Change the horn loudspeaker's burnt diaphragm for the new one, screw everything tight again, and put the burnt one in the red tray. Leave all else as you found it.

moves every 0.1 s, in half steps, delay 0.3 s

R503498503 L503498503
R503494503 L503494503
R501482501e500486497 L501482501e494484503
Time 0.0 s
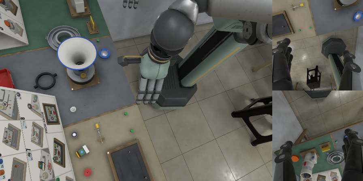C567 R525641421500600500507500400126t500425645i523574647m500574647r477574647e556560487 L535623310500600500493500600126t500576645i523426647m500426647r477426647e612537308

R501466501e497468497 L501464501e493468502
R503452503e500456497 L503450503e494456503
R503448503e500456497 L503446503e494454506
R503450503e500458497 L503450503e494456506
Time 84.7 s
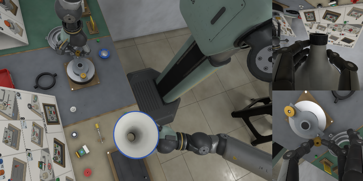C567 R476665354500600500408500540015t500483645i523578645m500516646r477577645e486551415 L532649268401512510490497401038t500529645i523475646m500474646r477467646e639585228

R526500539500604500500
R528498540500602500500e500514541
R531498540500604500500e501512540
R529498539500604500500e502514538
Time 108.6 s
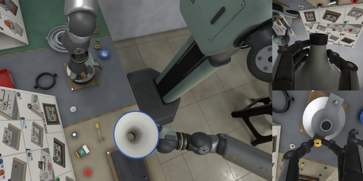C567 R483671331500600500559500580015t500483645i523584643m500516646r477578645e490555392 L531649268401512510490497401038t500529645i523475646m500474646r477467646e639585228

Rt500499500m500501500
hold
Rt500499500
Rt500499500i500499501m500501500
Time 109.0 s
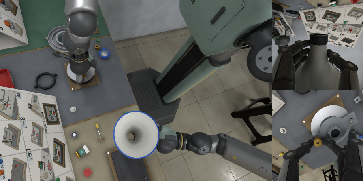C567 R483671330500600501515499599017t500482645i523584643m500517646r477578645e490554391 L532649268401512510490497401038t500529645i523475646m500474646r477467646e639585228

Rt500494500i500503498m500505500r500505498
hold
Ri500505497m500503500r500506497
R501498501500504500500t500498500i500510494r500512493
R501498501500538500500i500514490r500513492
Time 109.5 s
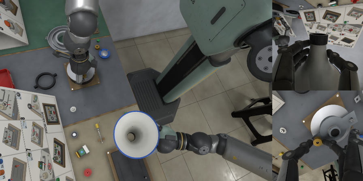C567 R483671331500600501516499599024t500478645i523584643m500520646r477580644e490554391 L532649268401512510490497401038t500529645i523475646m500474646r477467646e639585228

R500500503500580500500i500509493r500513491
R499500504500600500500i500505496r500510492
R500500503499604501500i500504497r500508494
R503498503499604501500
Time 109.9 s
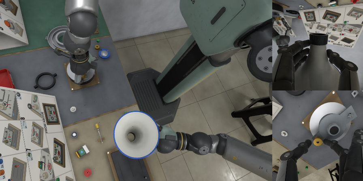C567 R483671330500600501535499594029t500476645i523594637m500522646r477593637e490555392 L532649268401512510490497401038t500529645i523475646m500474646r477467646e639585228

R503498503500604500500
R500498503500604500500i500504496
R500498503500604500500i500504496e496522504
R500498503500606500500
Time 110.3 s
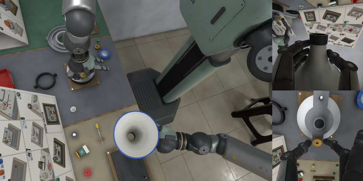C567 R483671331500600500591500542029t500476645i523597634m500522646r477602630e487562396 L531649268401512510490497401038t500529645i523475646m500474646r477467646e639585228

R501498501500606500500i500502498
R502500504500604500500e499512501
R502500504500604500500
R501498501500604500500e501500496
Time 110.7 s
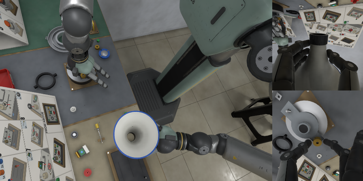C567 R483671331500600500594500466029t500476645i523597634m500522646r477602629e485568398 L532649268401512510490497401038t500529645i523475646m500474646r477467646e639585228

R501498501500606500500e501500496
R501498501500606500500e501498496
R502498504500604500500e501502496
R502498504500604500500e501500496
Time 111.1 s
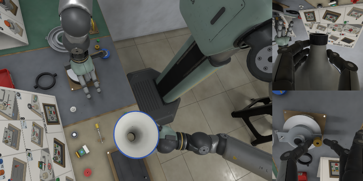C567 R483671330500600500542500409028t500476645i523596635m500522646r477602630e485570398 L532649268401512510490497401038t500529645i523475646m500474646r477467646e639585228

R503498503499606501500t500502500i500507494m500499500e500498500
R501498501499604501500t500506500m500496500
R501498501500600500500
R502500504500566500500t500506500m500496500
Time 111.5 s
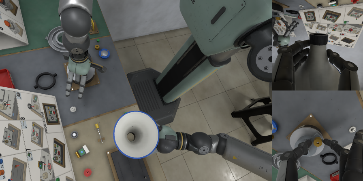C567 R483671331500600500466500406028t500476645i523596635m500522646r477602630e485570398 L531649268401512510490497401038t500529645i523475646m500474646r477467646e639585228

R500498503500524500500t500506500m500496500
Rt500506500m500495500
Rt500503499m500497499
R501498501500494500500t500507497i500499500m500490496r500498502
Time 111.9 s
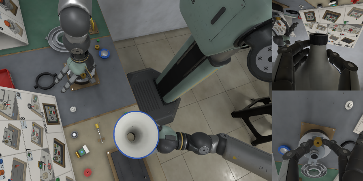C567 R483671331500600500420500440019t500481645i523600631m500518646r477602630e484573399 L531649268401512510490497401038t500529645i523475646m500474646r477467646e639585228

R501500501500460500500t500511495i500496503m500484493r500495505e503486491
R501500501499420501500t500512495i500494505m500483493r500493505
R501498501499400501500t500513495i500495504m500482493r500493505
R501498501500396500500i500496503r500494505e505474489
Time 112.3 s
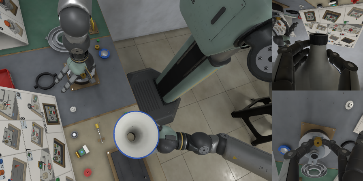C567 R483671331500600500422500437016t500483645i523599633m500517646r477601630e485573399 L532649268401512510490497401038t500529645i523475646m500474646r477467646e639585228

R501498501500394500500r500493504
R501498501500396500500i500497502r500493504e508470486
R501498501499394499500r500493504
R501498501500394500500r500493504
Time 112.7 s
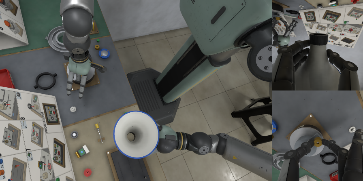C567 R483671331500600500485500401015t500483645i523592638m500516646r477594637e485568398 L532649268401512510490497401038t500529645i523475646m500474646r477467646e639585228

R503498500500394500500e511470483
R503498500500396500500i500498501r500493504
R503498500500396500500
R503498500500396500500
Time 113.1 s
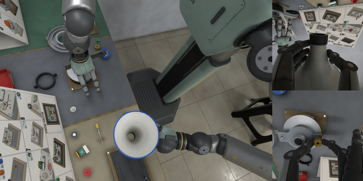C567 R483671331500600500560500420015t500483645i523589640m500516646r477584642e487562396 L531649268401512510490497401038t500529645i523475646m500474646r477467646e639585228

R503498503500396500500i500497502m500483494r500498501e507486490
R503498503500396500500e503496494
R503498503500394500500e501500496
R503498503500396500500e500504497
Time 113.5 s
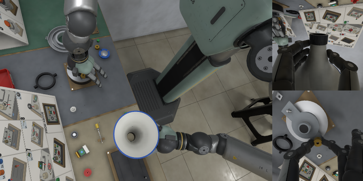C567 R483671331500600500599500485015t500483645i523587641m500516646r477579645e489556392 L531649268401512510490497401038t500529645i523475646m500474646r477467646e639585228

R503498503500394500500i500501499m500483493e501502496
R503498503500394500500e500504497
R504498504500396500500e500504497
R503500503500402500500t500510496i500499501m500486495e500502497
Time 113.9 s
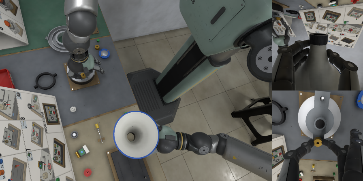C567 R483671331500600500580500559015t500483645i523585643m500516646r477578645e489555392 L531649268401512510490497401038t500529645i523475646m500474646r477467646e639585228

R503500503500434500500t500504498i500499501m500495498
R503498503500476500500t500499500m500501500
hold
R503500503500508500500t500499500
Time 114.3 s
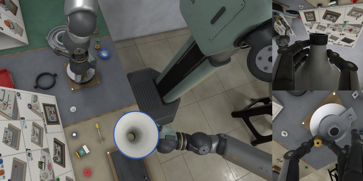C567 R483671330500600500520500598015t500483645i523586642m500516646r477578645e490555392 L531649268401512510490497401038t500529645i523475646m500474646r477467646e639585228

R502500504500542500500t500499500m500501500
R502500504500580500500t500497500m500502500
R500498503500600500500t500493500i500505497m500505500r500507496
R500498503500604500500i500507495m500504500r500514492
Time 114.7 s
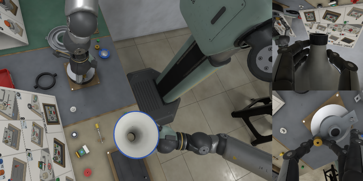C567 R483671330500600501521500598019t500481645i523585643m500518647r477578645e490555391 L532649268401512510490497401038t500529645i523475646m500474646r477467646e639585228

R500498503499604501500t500496500i500513490r500518488
R501498501499606501500t500499500i500510492r500515490e493524510
R500498503500604500500r500511492
R501500501500604500500r500507495
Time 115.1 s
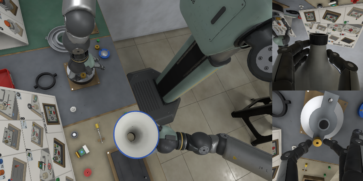C567 R483671331500600500581500559029t500476645i523589640m500522647r477587640e487561395 L531649268401512510490497401038t500529645i523475646m500474646r477467646e639585228

R500500503500604500500
R502498504500606500500
R503498503500604500500e499506501
R503498503500604500500r500501499
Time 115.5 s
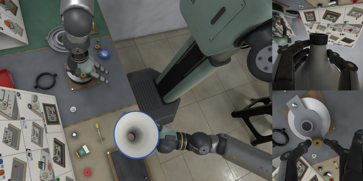C567 R483671330500600500599500484030t500475646i523594636m500522647r477602630e486567397 L532649268401512510490497401038t500529645i523475646m500474646r477467646e639585228

R501498501500604500500e501496496
R501500501500606500500e501496496
R502498504500604500500e501500496
R502500504500606500500e499504501
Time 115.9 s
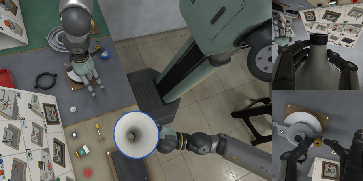C567 R483671331500600500559500419030t500475646i523594636m500523647r477602630e485570398 L532649268401512510490497401038t500529645i523475646m500474646r477467646e639585228

R501498501500604500500e501502496
R501500501500604500500t500503500i500508493m500498500r500501499e501504496
R501496501499604501500t500506500m500495500
R501498501499600501500m500495500e497516506
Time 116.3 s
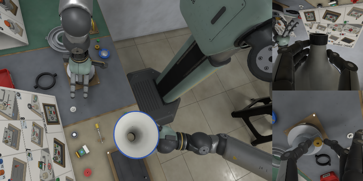C567 R483671331500600500484500401029t500476645i523594636m500523647r477602630e485570398 L532649268401512510490497401038t500529645i523475646m500474646r477467646e639585228

R502500504500566500500t500506500m500495500
Rt500506500m500495500
R501498501500504500500t500506500m500499500
Rt500504498i500503497m500493497r500501499
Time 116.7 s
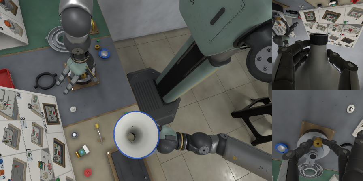C567 R483671330500600500422500437020t500481645i523598633m500519647r477601631e485572399 L532649268401512510490497401038t500529645i523475646m500474646r477467646e639585228

R500498503t500508496i500501500m500486494r500498501
R500498503500494500500t500512494i500497502m500480491r500495504
R500498503500460500500i500495504m500482493r500493505
R500496503500420500500i500494505m500482493r500495504
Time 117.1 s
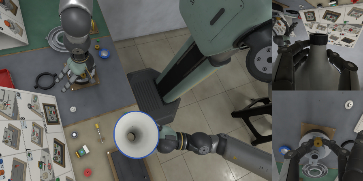C567 R483671330500600500419500441017t500483646i523598633m500518647r477600631e485572399 L532649268401512510490497401038t500529645i523475646m500474646r477467646e640585228

R500496503499400499500i500493505r500497502
R500498503500396500500r500499501e505468489
R501498501499396501500
R501498501500396500500i500496503r500498501
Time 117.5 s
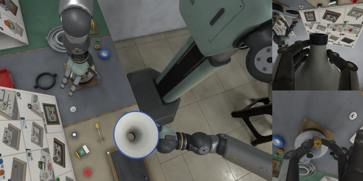C567 R483671331500600500449500414015t500483645i523594637m500516646r477590639e485571398 L532649268401512510490497401038t500529645i523475646m500474646r477467646e640585228

R501496501500394500500i500495503r500499501
R501496501500394500500t500512495i500496502r500499501e510470484
R501498501500394500500i500500499r500498501
R501498501500394500500i500499500r500499500
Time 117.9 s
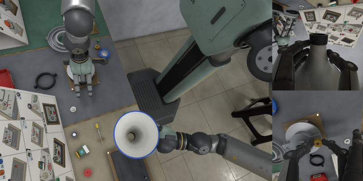C567 R483671331500600500524500403015t500483645i523588640m500516646r477588640e486565396 L532649268401512510490497401038t500529645i523475646m500474646r477467646e639585228

R501498501499396499500i500496502r500501499e512468484
R501498501500394500500i500494503
R501496501500396500500e507488490
R501496501500396500500e500502500
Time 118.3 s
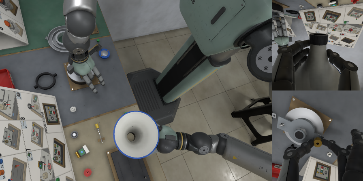C567 R483671331500600500586500449015t500483645i523585642m500516646r477584643e488559394 L532649268401512510490497401038t500529645i523475646m500474646r477467646e639585228

R503498503500396500500i500497501e500502500
R503498503500396500500e499502501
R503498503500396500500
R503498503500394500500e500502497
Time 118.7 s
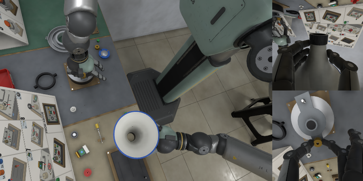C567 R483671331500600500597500525015t500483645i523580644m500516646r477584643e489555392 L531649268401512510490497401038t500529645i523475646m500474646r477467646e639585228

R503496503500394500500e499504501
R503498503499400499500t500510496m500486495r500504497e499504501
R503498503500436500500t500504499m500495499r500502499
R503498503500476500500t500499500m500501500r500501500
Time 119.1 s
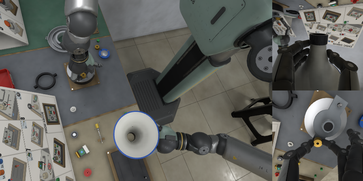C567 R483671331500600501551500586015t500483645i523577645m500516646r477584643e490555391 L532649268401512510490497401038t500529645i523475646m500474646r477467646e639585228

R504498501
R503498503500506500500t500499500
R503500503500540500500t500499500m500500499r500499500
R500500503500582500500t500497500i500505498m500502500r500503498
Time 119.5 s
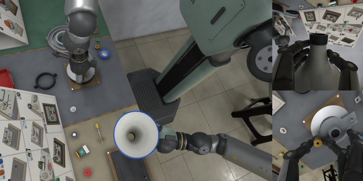C567 R483671330500600500515500599018t500482645i523577645m500518647r477584643e490554391 L532649268401512510490497401038t500529645i523475646m500474646r477467646e639585228

R500498503499602501500t500494500i500511495m500505500r500508495
R500498503499602501500i500514492r500513491
R502498504500604500500t500497500i500514492m500503500
R500498503500604500500i500513491
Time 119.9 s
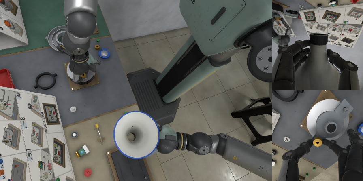C567 R483671330500600500553499585021t500480645i523580644m500519646r477585642e489557393 L532649268401512510490497401038t500529645i523475646m500474646r477467646e639585228

R500498503500604500500i500510492e494526506
R501498501500604500500i500507494r500504497
R501498501500606500500
R503500503500606500500r500509492
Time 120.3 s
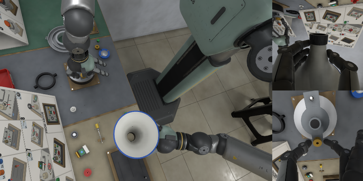C567 R483671331500600500597500523029t500476645i523597634m500523646r477594637e486564396 L532649268401512510490497401038t500529645i523475646m500474646r477467646e639585228

R500498503500606500500r500507494e499506501
R500498503500606500500r500504496
R500496503500604500500r500504496e503492494
R500498503500604500500r500502498
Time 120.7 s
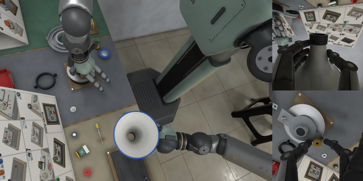C567 R483671330500600500585500448029t500476645i523602630m500523646r477598633e485570398 L532649268401512510490497401038t500529645i523475646m500474646r477467646e639585228

R501496501500604500500e501496496
R503500503500604500500e500502497
R501498501499604501500e501502496
R502500504500604500500t500502500m500499500e500500500
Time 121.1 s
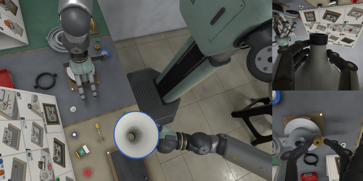C567 R483671330500600500524500403029t500476645i523602630m500523646r477602629e485570398 L532649268401512510490497401038t500529645i523475646m500474646r477467646e639585228

R500498503500606500500t500506500m500495500
R501498501500600500500
R501498501500566500500t500506500m500495500
R500498503500524500500t500506500m500495500
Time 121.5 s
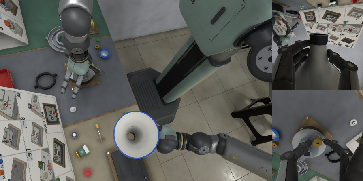C567 R483671331500600500448500414027t500477645i523602630m500522646r477603629e485570398 L532649268401512510490497401038t500529645i523475646m500474646r477467646e639585228

Rt500500499m500495500
Rt500503499m500498499
R501500501499494501500t500507497i500498502m500492497r500497502
R503500503499460501500t500513496i500494505m500486494r500494505e501486496
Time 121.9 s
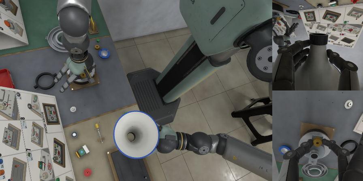C567 R483671331500600500419500441018t500482646i523602630m500517647r477603629e485573399 L531649268401512510490497401038t500529645i523475646m500474646r477467646e639585228

R503498503500420500500t500514495m500483493r500494505
R501498501500400500500i500494505r500494505
R501498501500396500500i500494505r500494505e507470487
R501498501500396500500i500493505m500483493r500493505
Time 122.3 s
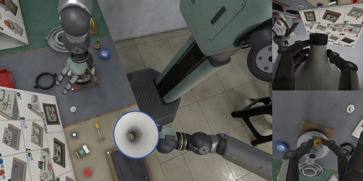C567 R483671331500600500433500425016t500483645i523599632m500516646r477599632e485572399 L531649268401512510490497401038t500529645i523475646m500474646r477467646e639585228

R501496501500396500500r500493504
R501498501499396499500i500496503r500493504
R501498501500394500500i500495503r500493504e510470484
R501496501500396500500r500493504
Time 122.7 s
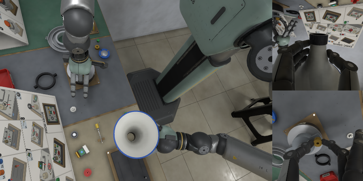C567 R483671331500600500504500400015t500483645i523591638m500516646r477591638e486566397 L532649268401512510490497401038t500529645i523475646m500474646r477467646e639585228

R501496501500394500500i500498501r500493504
R501498501500394500500i500498501r500494503e512474481
R501498501500396500500
R500498503500396500500e508484488
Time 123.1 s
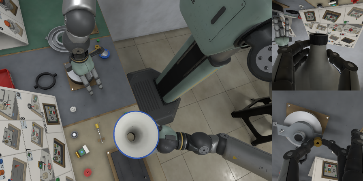C567 R483671330500600500574500433015t500483645i523586642m500516646r477583643e487560394 L532649268401512510490497401038t500529645i523475646m500474646r477467646e639585228

R502498504500396500500i500497501
R503498503500396500500e500500500
R501498501500396500500e497510500
R500498503499396499500i500496502r500499500
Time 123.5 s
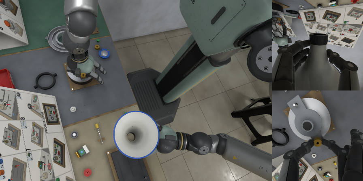C567 R483671330500600500600500505015t500483645i523584642m500516646r477579645e490555392 L532649268401512510490497401038t500529645i523475646m500474646r477467646e639585228

R500498503500394500500e500500500
R503498503500394500500
R503498503500400500500e500504497
R501494501500434500500
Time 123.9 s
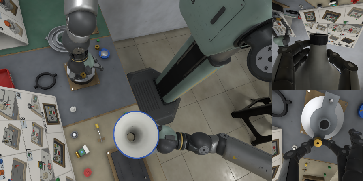C567 R483670331500600500567500574015t500483645i523581644m500516646r477578645e490554391 L531649268401512510490497401038t500529645i523475646m500474646r477467646e639585228

R500494503500476500500
R500494503
hold
hold
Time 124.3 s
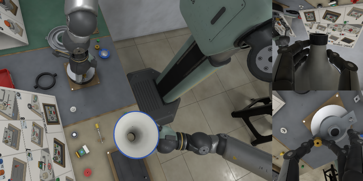C567 R483670330500600501515499599015t500483645i523579645m500516646r477577645e490554391 L531649268401512510490497401038t500529645i523475646m500474646r477467646e639585228

hold
R502486504
R503476500499506501500
R510472484499534501500
R519478463500566500500
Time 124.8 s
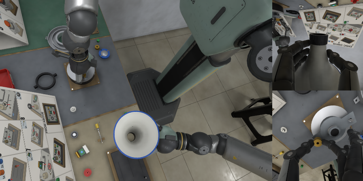C567 R483670330500600501515499599015t500483645i523579645m500516646r477577645e490553391 L532649268401512510490497401038t500529645i523475646m500474646r477467646e639585228

R526486447500588500500
R528494438500602500500
R530498437500606500500
R531500438500606500500
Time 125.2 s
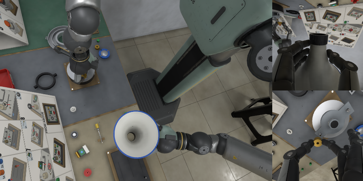C567 R485665326500600500539500592015t500483645i523579645m500516646r477577645e491553390 L532649268401512510490496401038t500529645i523475646m500474646r477467646e639585228

R530512440500602500500
R527530446499594501500
R518564467499558501500
R505590489499524501500e511562471
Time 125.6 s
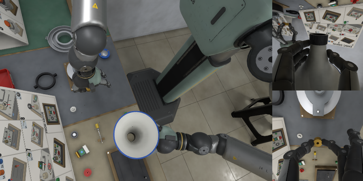C567 R491664312500600501592500539015t500483645i523579645m500516646r477577645e493562380 L531649268401512510490497401038t500529645i523475646m500474646r477467646e639585228

R500584500e511550480
R500560503t500509497i500499500m500487495
R501540501t500503499i500499500m500495499
R500526503t500499500i500501500m500501500
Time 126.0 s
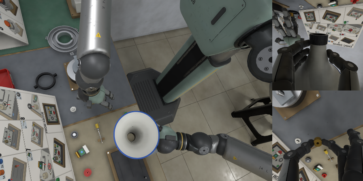C567 R494677304500600501600500493015t500483645i523579645m500516646r477577645e497575371 L532649268401512510490497401038t500529645i523475646m500474646r477467646e639585228

R501512501i500501500
Rt500499500
R502498504t500499500m500500499
R502498504t500497500m500502500
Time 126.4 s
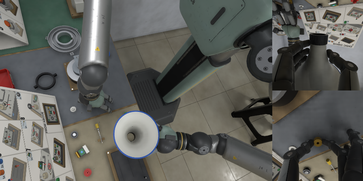C567 R494688304500600500600500493017t500482645i523578645m500517647r477577645e498581370 L532649268401512510490497401038t500529645i523475646m500474646r477467646e639585228

Rt500493500i500508496m500505500r500508496
Ri500513492r500516491
Rt500496500i500517489m500503500r500517491
Rt500499500i500515489r500513492
